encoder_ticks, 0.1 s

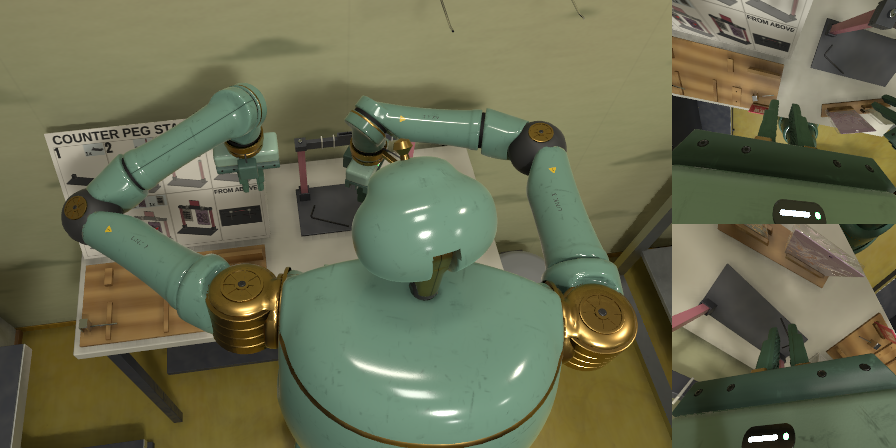R joints 97 -2 -97 79 -114 100 -20, 425 75 175, -9 1 -100, -93 35 8, 13. L joints 81 65 -59 127 147 -138 -55, 370 289 273, 0 0 -100, 19 -98 0, 16. Torso joints 359. Base. Camera -277 90 1232, 51 3 -86, 6 -100 0
3147,2030,939,2951,752,3186,1819,13,2967,2784,1375,3489,3725,481,1417,16,359,0,0,2048

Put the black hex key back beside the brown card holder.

3113,1952,910,2878,725,3144,1797,13,2966,2785,1376,3489,3725,481,1416,16,359,0,0,2048
